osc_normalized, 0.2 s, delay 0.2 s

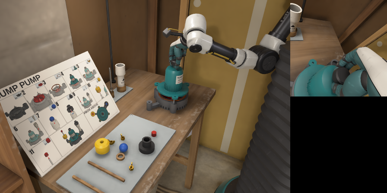R 472 -315 998, 6 -1 -100, 4 -100 1, 18, tips 13 31 123, 22 65 125, 4 62 124, -10 43 56, -22 42 51. Base. Camera 798 571 1410, -18 -83 -52, -98 21 0

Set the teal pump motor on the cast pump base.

[-0.001, -0.001, -0.016, 0.000, 0.000, 0.000, 0.94, 0.000, 0.000, 0.000, 0.000, 0.000, 0.000, 0.000, 0.000, 0.000, 0.000, 0.000, 0.000, 0.000, 0.000, 0.000, 0.000, 0.000, 0.000]
